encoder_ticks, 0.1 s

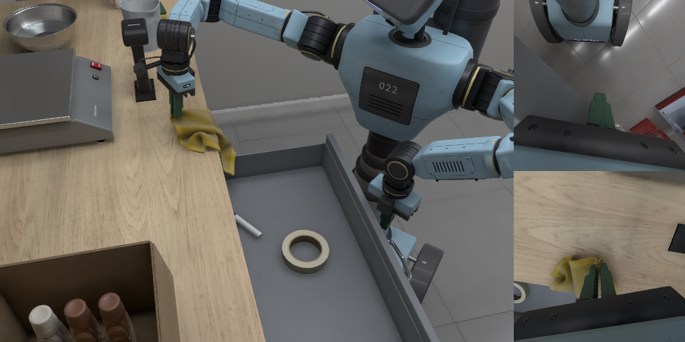R joints 135 78 -122 108 -82 96 51, 384 -444 209, 9 -4 -100, -39 -92 0, 7. L joints 116 28 -128 131 -88 56 -96, 301 118 50, 0 -1 -100, 18 98 -1, 0. Torso joints 157. Camera 1127 262 981, -61 -38 -70, -54 84 1
3587,2940,663,3278,1111,3139,2624,7,3364,2372,593,3544,1045,2689,961,0,157

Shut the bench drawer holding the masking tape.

3609,2916,703,3280,1110,3155,2573,4,3363,2372,593,3544,1045,2689,961,0,157
